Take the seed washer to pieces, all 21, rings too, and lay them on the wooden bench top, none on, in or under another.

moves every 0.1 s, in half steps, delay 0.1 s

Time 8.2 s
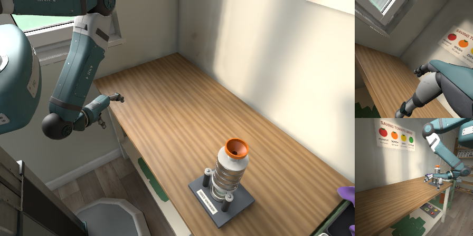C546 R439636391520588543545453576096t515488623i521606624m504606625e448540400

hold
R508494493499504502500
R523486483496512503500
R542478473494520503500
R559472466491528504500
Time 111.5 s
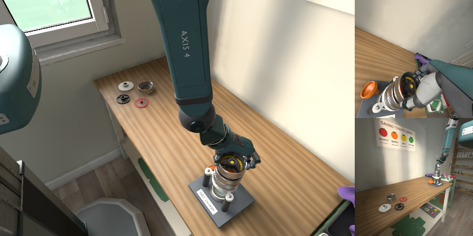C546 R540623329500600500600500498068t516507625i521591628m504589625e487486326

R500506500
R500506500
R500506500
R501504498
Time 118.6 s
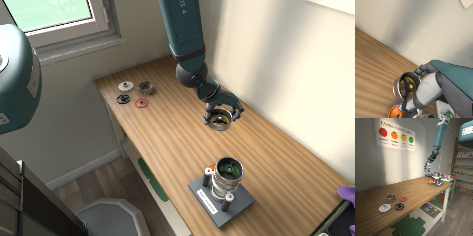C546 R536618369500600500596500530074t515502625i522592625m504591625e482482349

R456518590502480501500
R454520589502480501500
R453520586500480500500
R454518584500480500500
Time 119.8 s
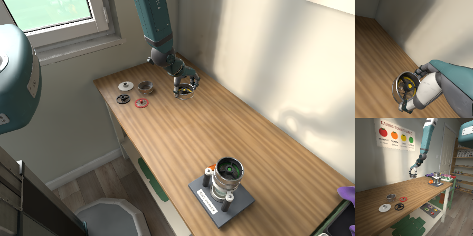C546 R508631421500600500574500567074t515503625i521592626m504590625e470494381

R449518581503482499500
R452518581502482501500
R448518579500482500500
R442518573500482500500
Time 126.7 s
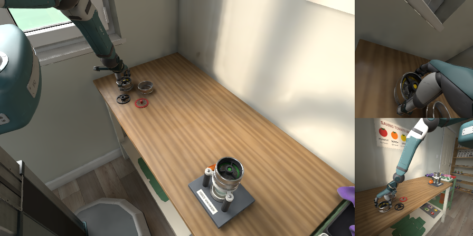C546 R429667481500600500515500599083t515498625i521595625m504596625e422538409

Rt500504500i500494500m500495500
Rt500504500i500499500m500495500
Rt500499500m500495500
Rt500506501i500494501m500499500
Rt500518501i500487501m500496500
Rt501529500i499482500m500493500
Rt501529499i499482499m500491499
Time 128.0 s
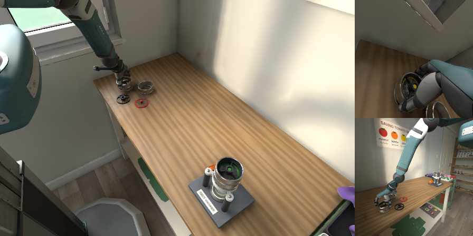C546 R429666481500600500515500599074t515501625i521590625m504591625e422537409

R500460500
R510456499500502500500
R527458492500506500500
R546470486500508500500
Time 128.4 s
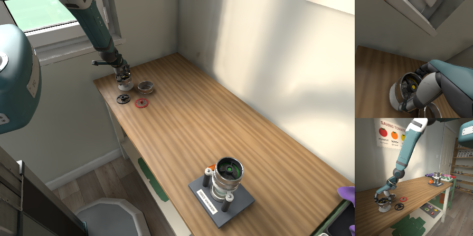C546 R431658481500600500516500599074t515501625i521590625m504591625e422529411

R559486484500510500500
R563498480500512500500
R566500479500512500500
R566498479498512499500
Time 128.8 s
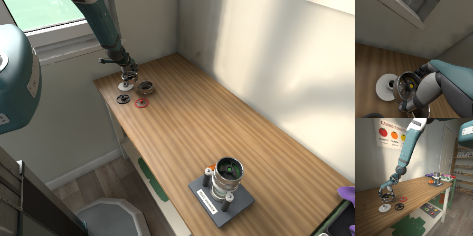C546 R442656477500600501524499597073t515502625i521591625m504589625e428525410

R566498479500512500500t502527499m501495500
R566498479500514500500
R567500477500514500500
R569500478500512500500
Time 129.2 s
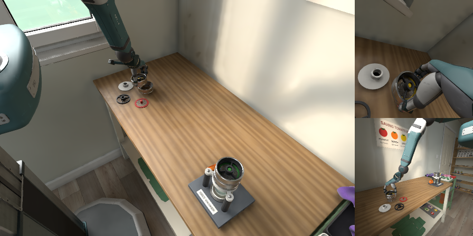C546 R455655473500600500533500594073t515502625i521591625m504588625e436524408

R567502477498512499500
R568500480500512500500
R566500479500512500500
R566500479500512500500
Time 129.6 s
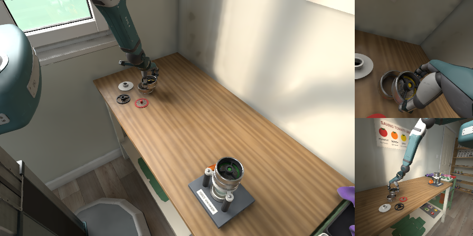C546 R469656469500600500541500591073t515502625i521591625m504588625e443525405

R566498479500512500500
R562508482500512500500
R551524482500510500500
R534538484
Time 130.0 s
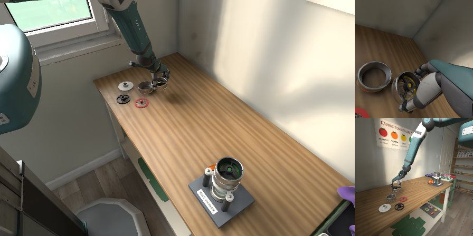C546 R482657465500600500549500587073t515502625i521591625m504588625e450526402

R518540492501502498500t503527499
R505536498
R500530500
R500518500
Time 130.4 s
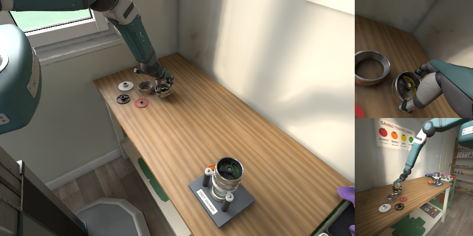C546 R485665464500600500550500586073t515502625i521591625m504588625e451535399

hold
hold
hold
R500500500
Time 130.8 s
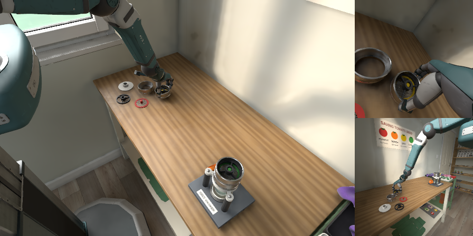C546 R485667464500600500550500586072t515502625i521591625m504588625e451538399

R500502500
R500504500
R500506500
R500508500
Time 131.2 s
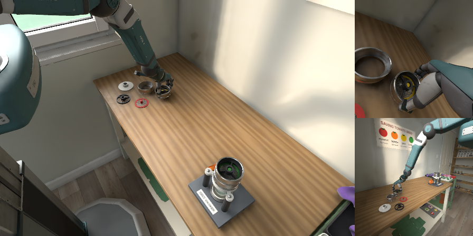C546 R485667464500600500550500586072t515502625i521591625m504588625e451538399

R500508500
R500498500
hold
hold
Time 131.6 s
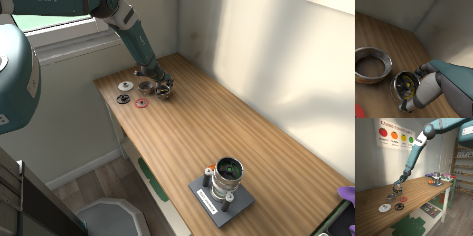C546 R485667464500600500550500586072t515502625i521591625m504588625e451539399

hold
hold
hold
R501502498t501519500i499486500m500498500
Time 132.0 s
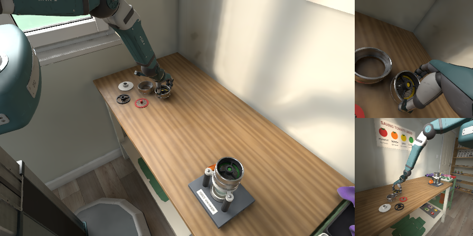C546 R485667464500600500550500586072t516502625i521591625m504588625e451539399

Rt500505500i500496500m500499500
Rt500499500i500501500m500501500
Rt500497500i500503500m500503500
Rt500495500i500506500m500507500
Rt500488498i500513499m500516500
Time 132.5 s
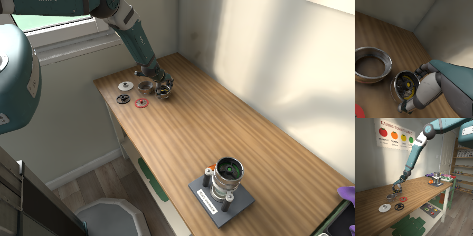C546 R485668464500600500550500586077t516500625i521594625m504589625e451539399

Rt500491499i500509500m500513500
hold
hold
hold
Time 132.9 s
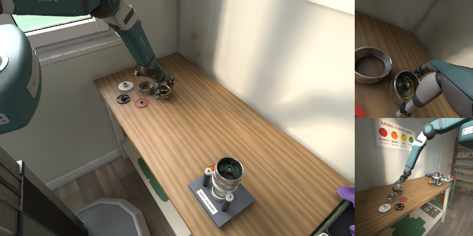C546 R485668464500600500550500586096t515489624i521605625m504604625e451539399

R500498500
R500492500
R498486499
R498482499501504503500
R500480500503506504500
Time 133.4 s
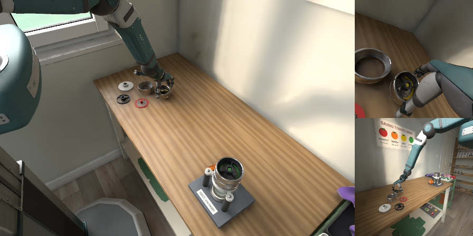C546 R485666464500600500551500586096t515489623i521605625m504604625e451537399

R498484499503510506500
R497488501505512507500
R495492502507514508500
R495492502507514508500
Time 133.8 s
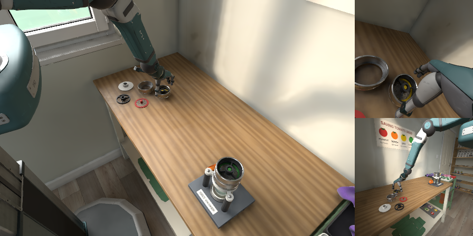C546 R484663464496600504557499582096t515489623i521605625m504604625e452534399

R496492500506514510500
R497492501506514510500
R497492501505512507500
R497494501506510506500
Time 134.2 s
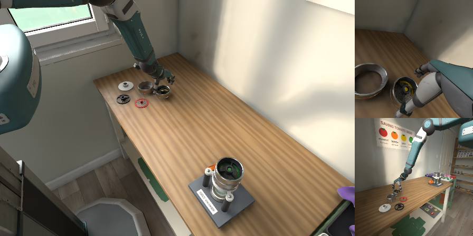C546 R483661464490599509565500576096t515489623i521605625m504604625e452532400

R499496502504508505500
R499496502
hold
hold
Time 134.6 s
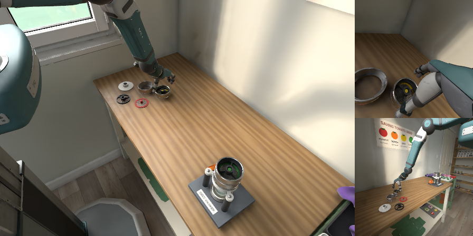C546 R483660465488599512568500573096t515489623i521605625m504604625e452531400

hold
Ri499500500m500498500
Ri498500500m500483498
Rt500499500i496501500m500453482
Ri495501499m502446459
Rm502463455
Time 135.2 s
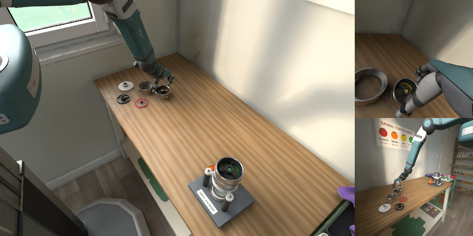C546 R483660465488599512568500573083t515489623i518605624m504568615e452531400

Rt500499500m502486470
hold
Rm500499495
Rt500503501i500498501
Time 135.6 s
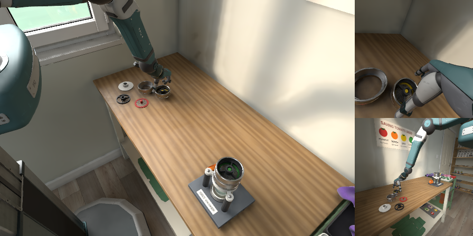C546 R483660465488599512568500573070t515488623i516603625m506543576e452531400

R501500498502502501500t500513502i500488501
R501502498t500512501
R500502500501504503500t500512500i500490499
R500502500503504504500t500509499i500491499
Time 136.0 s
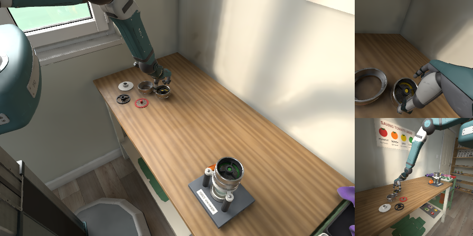C546 R483660465487598513569500572052t516500625i516591626m506543574e452531400

R500502500503506504500t499511500i499489500
R501504498504506505500t500513500i500487500
R501504498505508503500t500512500i500488500
R501504498505508503500t500510500i500488500
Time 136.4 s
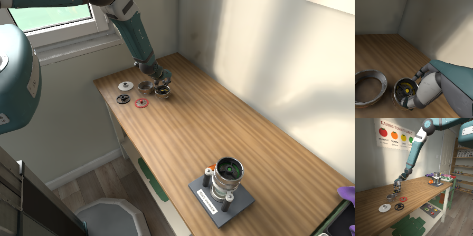C546 R483661465485598516572500569032t515513625i515577625m506543574e452532400

R501504498504508505500t500509500i500495500
R501504498504508505500t500505500
R501504498505508503500t501505499i501492498m500500499
R501504498505508503500t500504500i500497500m500500501
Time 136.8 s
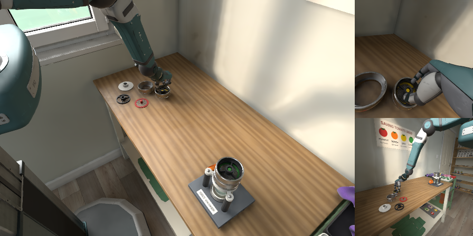C546 R483662465483597520576500565018t515523624i516570625m506543574e452533399

R501504498504508505500t500507499i500493499m500501500
R501504498504508505500t501516496i502485496m500500497
R501502498504506505500t500504499i500497499m500501500
R501502498504504502500t500495501i499507501m500500501
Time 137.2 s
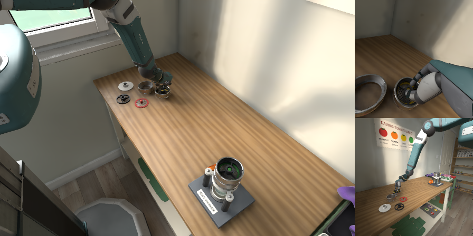C546 R483663465482595524580500561000t516534622i517556623m506543572e452534399

R500502500504504502500i498511503m500500502
hold
R500500500502502501500
hold
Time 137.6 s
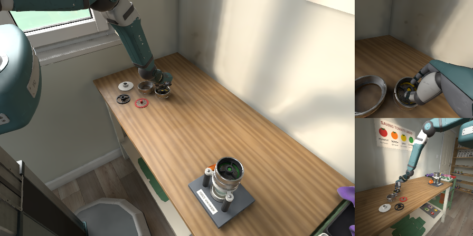C546 R483663465481595526581500559013t515527624i515567626m506544574e452535399

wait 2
R500502500
R500506500
R500510500
R501510498
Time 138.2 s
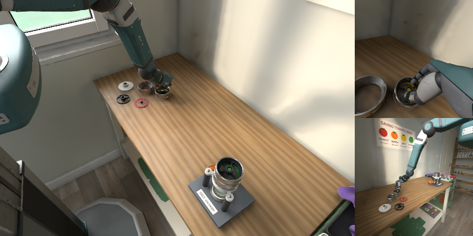C546 R483664465481594527581500558014t515526624i515567626m506544574e452535399

R499510497
R501510498
R501510498
R501508498
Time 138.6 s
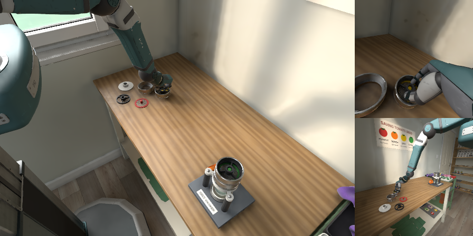C546 R483666464481595527581500558014t515526624i515567626m506544574e452538398

R500508500
R500510500
R500508500
hold
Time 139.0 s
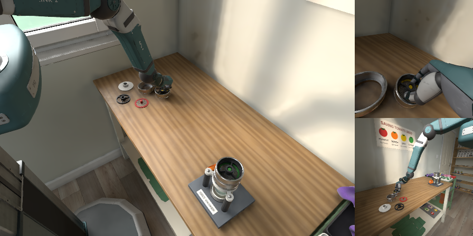C546 R483668464481595527581500558014t515526624i515567626m506544574e452540398

R500500500
hold
Ri500498500
Rt500504501i500494500
hold
Rt499505500i500494500
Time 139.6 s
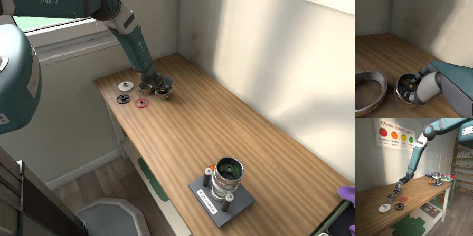C546 R483668464481595527581500558012t515527624i515565626m506543574e452540398

Ri500499499
Rt500505498i501493498
Rt501509498i502489497m500500497
Rt501509498
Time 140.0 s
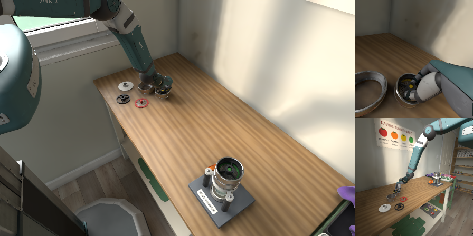C546 R483668464481595527581500558009t515529625i515563626m506544574e452540398

Rm500500497
Rm500500497
Rm500500497
Rt501508498i501492498m500500497
Rm500500497
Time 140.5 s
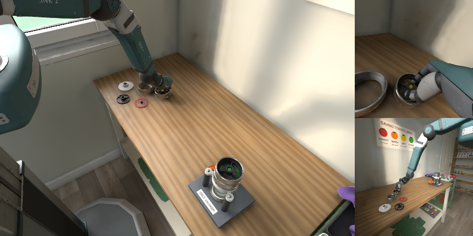C546 R483668464481595527581500558008t515530625i516562626m506544569e452540398

Rm500500497
Rt500506499i500493498m500500497
Rt500504499i500494498m500500499
Rm500500501
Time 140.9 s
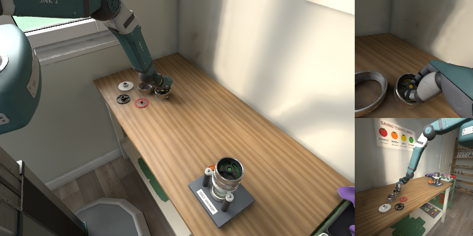C546 R483668464481595527581500558009t515530625i515563626m506544565e452540398

R501498498m500500502
R501494498m500500502
R500492500
R500490500
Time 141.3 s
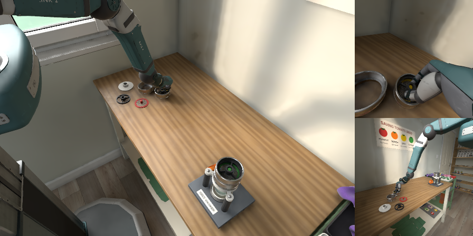C546 R483667464481595527581500558009t515529625i515562626m506544567e452540398

R500490500
R500490500
R500492500
R500492500
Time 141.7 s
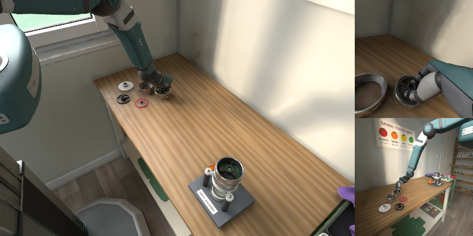C546 R483666464481595527581500558009t515529625i515562626m506544567e452538398

R500494500
R500496500
hold
hold
hold
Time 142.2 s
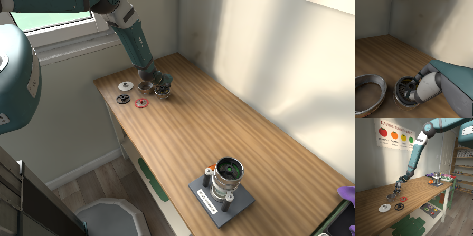C546 R483665464481595527581500558009t515529625i515562626m506544567e452536399

R500492500
R499482497
R500470496
R499466490
R497476471499502502500
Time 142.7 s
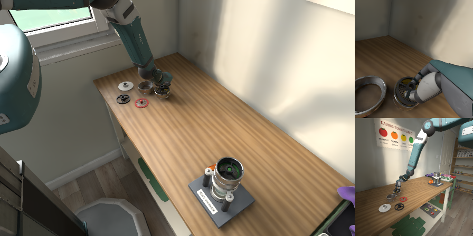C546 R483661464481595527581500558009t515529625i515562626m506544567e453532399

R494490451499504502500
R495500443500506500500
R493504442
R493504442500506500500
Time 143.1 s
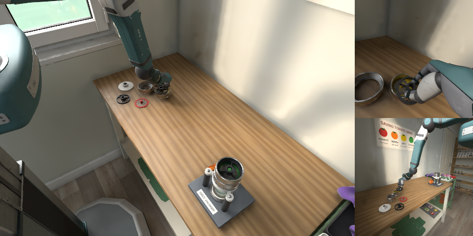C546 R482658455482595527583500556009t515529625i515562626m506544567e455526399

R493502442500506500500
R494502440500506500500t501506499i501495499m500500501
R493506442500506500500
R495520450
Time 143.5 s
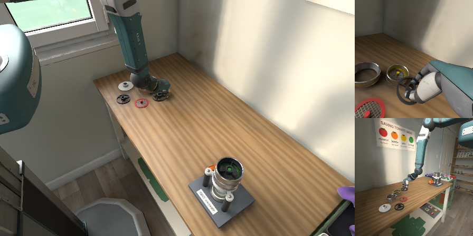C546 R480659443483594528585499553009t515529625i515562626m506544568e457524397

R497536464497504501500
R499542481
R501540494
R501532498
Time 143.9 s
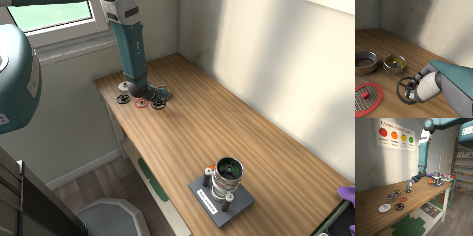C546 R480665436483595528586500550009t516530625i516563626m506544568e459528395

R500522500
R500510500
hold
hold
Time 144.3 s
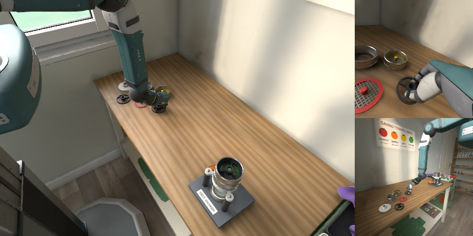C546 R480670436483595528586500551009t516530625i516563626m506544568e459533395

hold
R500502500
R500506500
R500506500
R501506498
R501506498
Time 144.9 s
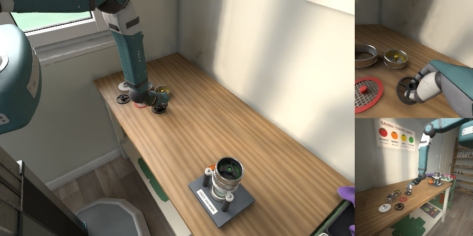C546 R480671436483595528586500550009t516530625i516563626m506544568e459534395

R500506500
R500506500
R500500500
hold
